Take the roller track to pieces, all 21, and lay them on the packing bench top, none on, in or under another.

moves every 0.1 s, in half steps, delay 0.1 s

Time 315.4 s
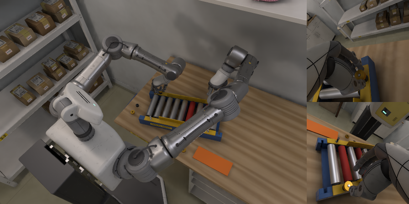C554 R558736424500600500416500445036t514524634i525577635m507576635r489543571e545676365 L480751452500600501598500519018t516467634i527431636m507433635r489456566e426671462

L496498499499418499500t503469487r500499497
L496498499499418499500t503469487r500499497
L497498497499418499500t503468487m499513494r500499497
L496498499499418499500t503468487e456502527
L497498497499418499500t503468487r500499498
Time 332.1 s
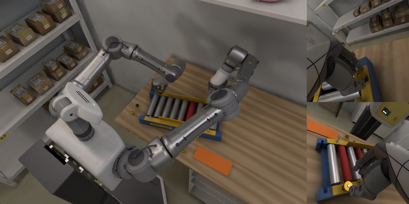C554 R558737424500600500416500445036t514524634i525577635m507576635r489543571e545675365 L480751452500600500600500508018t516466633i526431635m506432635r489456563e427671462

L496498499499416499500t502472489
L496498499500416500500t502472489r500499498e478506515
L496498499499418499500t502472489r500498499
L496500499499418499500t502471489
L496500499499418499500t502471489
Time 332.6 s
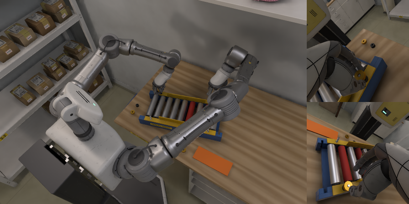C554 R558736424500600500416500445036t514524634i525577635m507576635r489543571e546675365 L480751452500600500572500569019t516467634i526432635m507433635r489453560e422671465

L497500497499418499500t502471489
L497500497499418499500t502471488e443492526
L497500497499418499500t502471488i498514495
L497498497500418500500t502471488
L497500497501416499500t502470488e427496522
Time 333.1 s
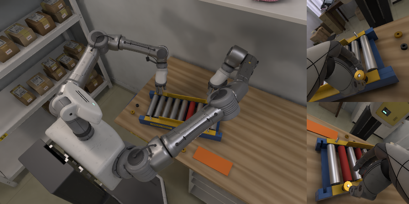C554 R558736424500600500416500445036t514524634i525577635m507576635r489543571e546675365 L480751452499600500504500600019t516468634i526433635m507433635r489453560e407669472

L497500497500416497500t502470489
L497498497500418497500t502471489
L497500497500418497500t502470489m499512495
L498500496501418499500t502470489e480422478
L498500493501418499500t502470489e518388451
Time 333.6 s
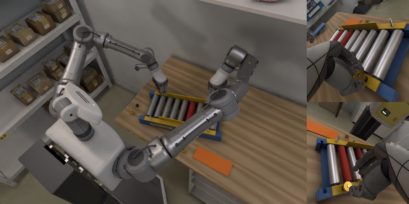C554 R558736424500600500416500445036t514524634i525577635m507576635r489543571e545676365 L480751452499600500433500575018t516468634i526433635m507433635r489453560e391661475

L500500492501420499500t502470488
L500500492500420500500t502469488
L498498493501426499500t502469488i498511496e633388362
L498498496504440501500t503469488i498512496
L498498496504460501500t503469488m500512494
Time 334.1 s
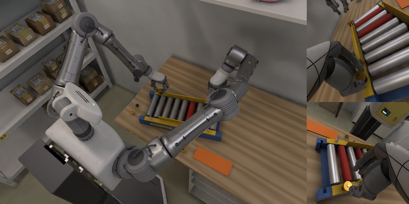C554 R558736424500600500416500445036t514524634i525577635m507576635r489543571e545675365 L480751452500600498400500508018t515469634i526434634m506434634r489453560e413625445

L498498496504482501500t503470489
Lt503470488
Lt503470488
Lt503470488
Lt502483495i498507498m500507497
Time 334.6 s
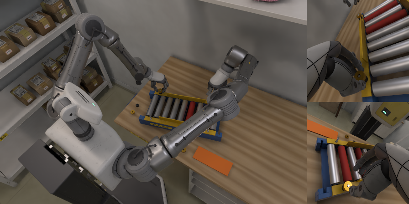C554 R558736425500600500416500445036t514524634i525577635m507576635r489543571e545675365 L480751452500600499400500499018t515468634i526434635m507434634r489453560e418623440

Lt500499500i500501500m500501500
Lt500501500i500499500m500499500
hold
Lt500499500i500499500m500499500
Lt500499500i500498500m500499500
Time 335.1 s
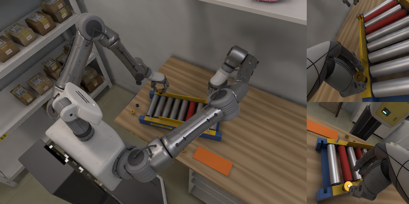C554 R558736424500600500416500445036t514524634i525577635m507576635r489543571e545675365 L480751452500600500400500500023t515472634i526433635m507432635r489453560e418623439

Lt500503500i500495500m500496500
Lt499506499i500492500m500490500r500502505
Li500493500r500503507
Lt500502500m500495501r500503507
Li500498500r500501505
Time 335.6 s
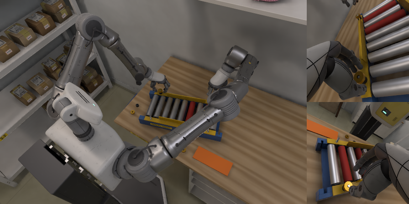C554 R558736424500600500416500445036t514524634i525577635m507576635r489543571e545675365 L480751452500600500400500500038t514477634i526424635m507422635r489456566e418623439

Lr500500504
L497500500500510500500
L497500497500528500500
L497500497499552499500
L497500497499576499500e362616658
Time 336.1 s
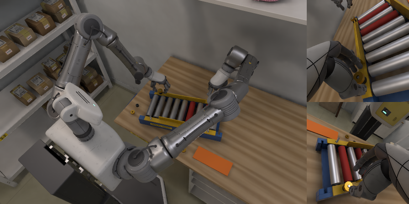C554 R558736424500600500416500445036t514524634i525577635m507576635r489543571e545675365 L480751451499600500401499514038t514477634i526423635m507422636r489456571e415625443

L496498504499590499500e355672666
L493496513500596497500e396690628
L493494507499600499500
L494496495497602500500e521626536
L501496493497600500500m501497500
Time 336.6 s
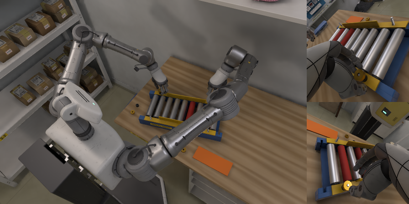C554 R558736425500600500416500445036t514524634i525577635m507576635r489543571e546675365 L480751453500600501452499588037t514477634i526423635m507423636r489456571e391665476

L503498494497602500500e582566495
L500500497499602501500
L500500497500600503500e594536473
L498502496500600503500
L500498494501602501500e588512462
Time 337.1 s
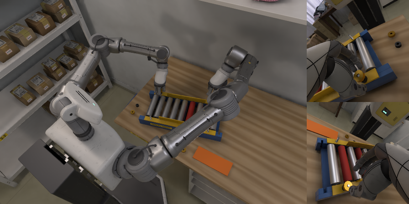C554 R558737425500600500416500445036t514524634i525577635m507576635r489543571e545675365 L480751452501600500540500591038t514477634i526423635m507422635r489456571e411677472

L500498494501602501500e581498458
L501498496501600501500
L500498497503600503500e556502467
L500498497503602500500e549476466
L498498496503602500500e535468472
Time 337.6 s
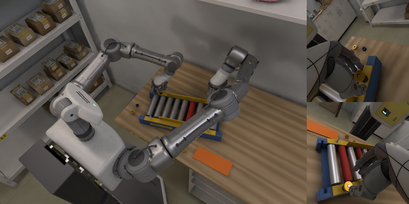C554 R558736424500600500416500445036t514524634i525577635m507576635r489543571e545675365 L480751452501600499595500532038t514477634i526423635m507422635r489456571e423676466

L497498497503600500500
L497498497501592501500e507488493
L497500497501574501500
L498498496503552500500e496508504
L498498496501526499500
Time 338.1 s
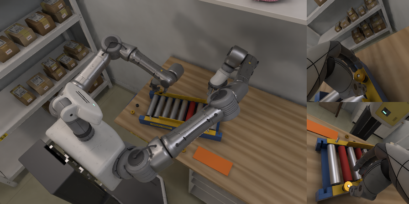C554 R558736424500600500416500445036t514524634i525577635m507576635r489543571e545675365 L480751452500600500588500452038t514477634i526423635m507422635r489456571e425671463

hold
hold
Lt500497500i500501500m500503500
Lt501495500i500503500m500505500
L497498500m500505500
Lt501496500i500503500m500505500
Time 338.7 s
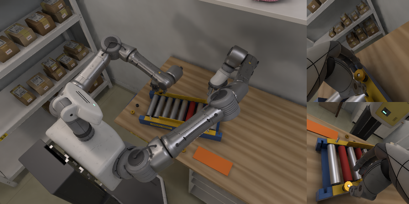C554 R558736424500600500416500445036t514524634i525577635m507576635r489543571e545675365 L481751452500600500586500450033t515474634i526424635m507425635r489456571e425672463

Lt501496500i500503500m500505500
Li500503500m500505500
Lt501496500i500503501m499500500
Li500503500
L499498499500494500500t500501500i499505500
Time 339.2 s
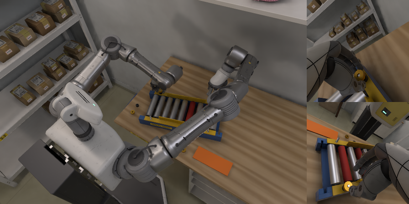C554 R558736424500600500416500445036t514524634i525577635m507576635r489543571e545675365 L480751452500600500586500450023t515469634i526429635m507429636r489456571e425672463

L496500499500478500500t500497499i499503499m500503499e514486488
L496500499500458500500t501485496i498508498m500509497r500500498
L499498499500438500500t502479494i498509497m500510496r500500497e515500490
L499498499500424500500t502480494i499510497r500500497
L499498499500418500500t502478492i498512496m500510496r500500497
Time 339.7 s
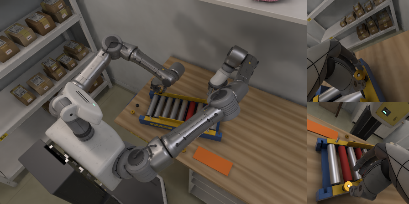C554 R558737424500600500416500445036t514524634i525577635m507576635r489543571e545675365 L481751452500600500599500483019t516466634i526430635m506431635r489456569e427670461

L496498499499416499500t502476491i498513496m500512495r500500497e496514507
L496498499499416499500t502473489i497514495m499513494r500500497
L496498499500418500500t503471489i497515495r500499497e481508515
L496498499500418500500t503471489r500499497
L497498497499418499500t503471488r500499497
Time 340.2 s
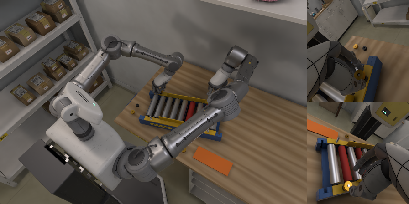C554 R558736424500600500416500445036t514524634i525577635m507576635r489543571e546675365 L481751452500600501587500550019t516466634i526431635m506432634r489456564e424671464

L497498497499418499500t503471488
L496498496499418499500t503471488m500512495r500499498
L496498496499416499500t502471488e443492526
L497498494499416499500t502471488i498514495r500499499
L498498496500418497500t502470488
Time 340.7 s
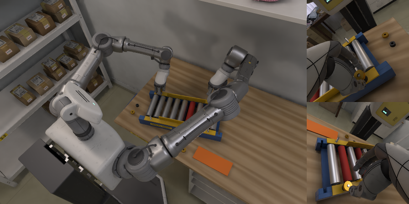C554 R558736425500600500416500445036t514524634i525577635m507576635r489543571e546675365 L480751452499600501528500596018t516467634i525432635m506433634r489454560e411670471

L498498496500418497500t502470488m501511496
L498498496500418497500t502470488
L498498496500418497500t502470488e438478510
L498498496500418497500t502470488
L498498496500418497500t502470488e474430481
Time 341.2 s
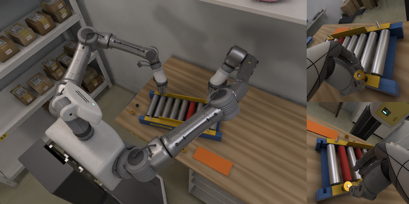C554 R558736425500600500416500445036t514524634i525577635m507576635r489543571e545675365 L480751452499600501454499589019t516467634i526432635m507433634r489454560e393664475

L500500494501418499500t502469488
L501500490500418500500t502469488i498512496
L501500490500418500500t502470488
L498498493501424499500t502469488m499510496e637380357
L498496496506440500500t503468488i498511496m499511495
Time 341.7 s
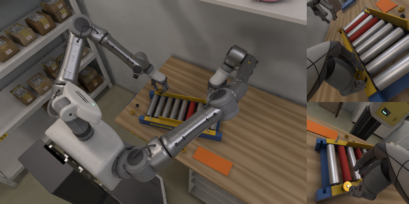C554 R557736425500600500416500445036t514524634i525577635m507576635r489543571e545676365 L480751452499600498405500532019t515469634i525434634m507434634r489454560e401634459

L498498496506460500500t503469488
L498498496504482501500t503469488
Lt503469488
Lt503469488i498512496
Lt503469488
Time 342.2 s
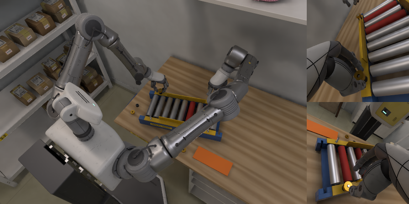C554 R558736425500600500416500445036t514524634i525577635m507576635r489543571e545675365 L480751452500600499400500500018t515468634i525433634m506434634r489454560e418624440

Lt502481494i499507498m500507497
Lt500497499i500501499m500501499
Lt500501500i500499500m500499500
hold
Li500499500m500499500
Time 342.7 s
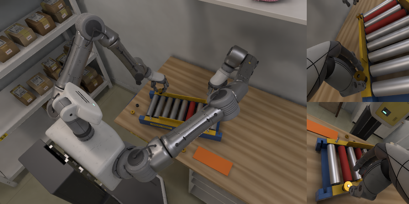C554 R558736424500600500416500445036t514524634i525577635m507576635r489543571e545675365 L480751452500600500400500500022t515471634i526432634m506432634r489454560e418623439

L497500497500500500500t500499500i500499500m500499500
Lt500502499i500496500m500496500
Lt499506499i500491500m500491500r500502504
Lt499507500i500492501m500492501r500503507
Lt499503501r500502508
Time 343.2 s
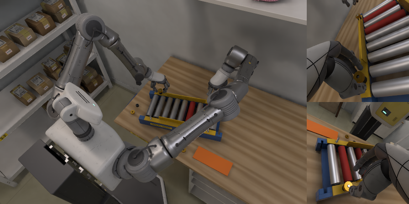C554 R558736424500600500416500445036t514524634i525577635m507576635r489543571e545675365 L480751451500600500400500500036t514477634i526424635m506424635r489456564e418623439

L497498500500508500500r500501506
L499498499500528500500m501500500r500500504
L497500497500550500500t500499500
L497500497499570499500
L496498502499586499500e355662663
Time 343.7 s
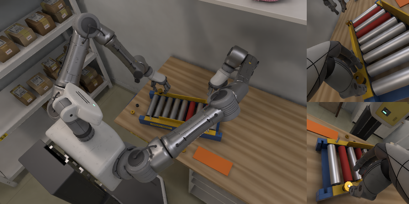C554 R558736424500600500416500445036t514524634i525577635m507576635r489543571e545675365 L481752450499600500406499533037t514477635i525423635m507423635r489457571e403633457

L495496511500592497500e389686632
L495494506499598499500
L494496497497600500500m501499500e511632544
L498498493497602500500m501495501
L500498494497602500500e578570496
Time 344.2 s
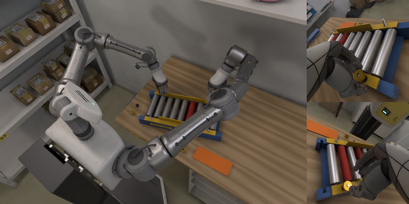C554 R558736425500600500416500445036t514524634i525577635m507576635r489543571e546675365 L480751452500600501457499590037t514477635i525423635m507423635r489457571e391664476

L500502497499602501500
L501500499499600501500e595536475
L500500497500600503500
L500496494501600501500e589516463
L500498494501602501500e582504459
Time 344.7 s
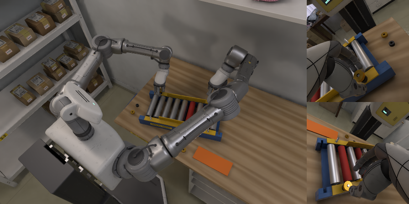C554 R558736425500600500416500445036t514524634i525577635m507576635r489543571e545675365 L480751452501600500545500589038t514476635i525423635m507422635r489457571e410676473

L500498497501602501500
L500498497501600501500e557498466
L498500496503600500500e550474465
L498498496504602501500e537468469
L497496497504602501500
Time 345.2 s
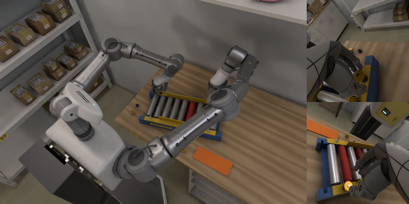C554 R558736424500600500416500445036t514524634i525577635m507576635r489543571e545675365 L480751452501600499598499518038t514476635i525423635m507422635r489457571e424674464

L498498496503596500500e508486491
L497500497500578500500e503480491
L497498497500556500500e496506504
L499498499503530500500
L497498500
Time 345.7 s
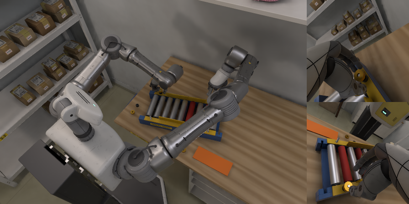C554 R558736424500600500416500445036t514524634i525577635m507576635r489543571e545676365 L480751452500600499587500451038t514476635i525423635m507422635r489457571e425670463

hold
hold
Lt501496500i500502500m500502500
L496496499t501493500i500505500m500505500
Li500505500
Lt501495500i500505500m500505500
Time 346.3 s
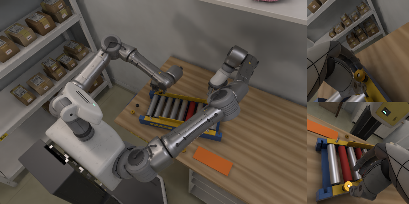C554 R558736424500600500416500445036t514524634i525577635m507576635r489543571e545675365 L480751452500600500586500450029t515471635i525426636m507425635r489457571e425671463

Lt501495500i500505500m500505500
Lt501495500i500505500m500505500
Lt500500499i500501500m500505500
L497500500499498499500t501493498i499504499m499503499
L499500499499484499500t502481494i499510497m499507497r500500498e510492490
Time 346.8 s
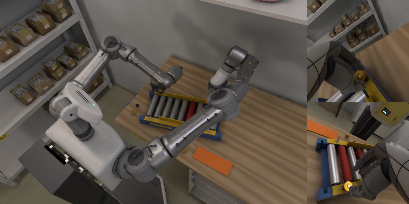C554 R558736424500600500416500445036t514524634i525577635m507576635r489543571e545675365 L480751452500600500586500450022t515469635i526430636m507431636r489457571e425671463

L499498499500464500500t503471489i498514495m499512494r500500497e517488485
L499498499500442500500t503472490r500500497
L497498500500426500500t503472489i497514495r500500497e511510497
L496498499500420500500t503470488i497516494m500513494r500500497
L496498499500418500500t503470488r500500497e499512504
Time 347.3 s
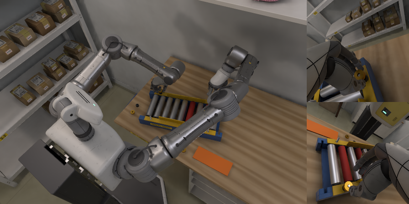C554 R558736424500600500416500445036t514524634i525577635m507576635r489543571e545675365 L481751452500600501600500494019t516466634i526431635m506432635r489456567e427670462

L496498499499416499500t503470488r500499497
L496498499499416499500t503469488r500499497e482510513
L496498499499418499500t503469488r500499497
L496498499499418499500t503469488r500499498
L496498499497418500500t503469487i498515495
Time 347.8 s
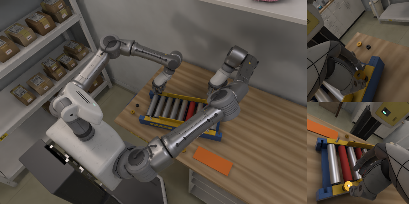C554 R558737424500600500416500445036t514524634i525577635m507576635r489543571e546675365 L480751452500600501576499565019t516467634i526432635m507432634r489455562e420671466

L496498499497418500500t503469487m499512495r500498499
L496498496499418499500t503469488e446494526
L496498496500418497500t503469488
L496498496499418499500t503469488
L496498496499418499500t503469487
